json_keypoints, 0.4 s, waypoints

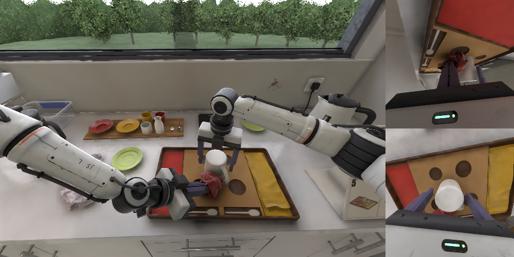R 509 -110 72, 0 0 -100, -37 -93 0, 104. L 419 -64 59, 37 -70 -61, 88 47 -1, 2. Base. Head -3 39. Camera 156 -5 530, 78 -4 -63, -5 -100 0
{"right": {"points": [508.9, -109.3, 192.4, 531.4, -52.0, 72.3, 485.8, -167.1, 72.6]}, "left": {"points": [374.6, 20.4, 132.3, 428.6, -58.7, 59.2, 409.2, -69.1, 59.4]}, "base": [0.0, 0.0, 0.000], "head": [-0.053, 0.680]}

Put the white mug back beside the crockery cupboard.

{"right": {"points": [508.7, -109.6, 179.4, 531.5, -52.2, 59.4, 485.9, -167.3, 59.5]}, "left": {"points": [374.5, 20.4, 132.4, 427.6, -59.2, 59.3, 409.9, -68.6, 59.5]}, "base": [0.1, -0.1, 0.000]}
